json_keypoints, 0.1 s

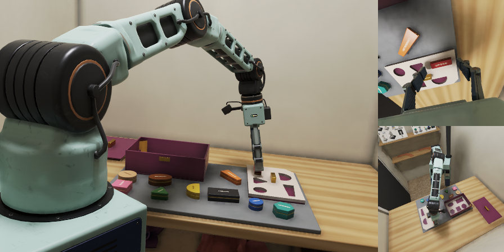R 730 72 61, 12 -17 -98, 83 55 0, 92. Camera -179 -395 397, 75 62 -24, 65 -76 7
{"arm": {"points": [716.1, 91.9, 178.2, 683.5, 40.7, 60.5, 776.9, 102.4, 61.1]}}

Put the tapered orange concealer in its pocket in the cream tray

{"arm": {"points": [685.7, 99.7, 187.0, 664.0, 40.7, 70.5, 747.9, 114.8, 71.1]}}
